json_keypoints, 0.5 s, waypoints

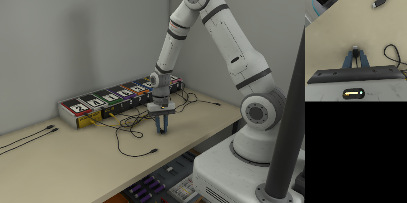R 451 60 14, -15 8 -99, 44 90 0, 21. Base. Camera -250 708 600, 69 -58 -43, -65 -76 0
{"arm": {"points": [469.0, 51.1, 132.4, 441.5, 41.9, 14.2, 459.6, 78.7, 14.2]}, "base": [0.0, 0.0, 0.000]}

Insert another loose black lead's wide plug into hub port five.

{"arm": {"points": [469.0, 50.5, 142.1, 446.0, 51.6, 23.9, 455.5, 69.2, 23.9]}}
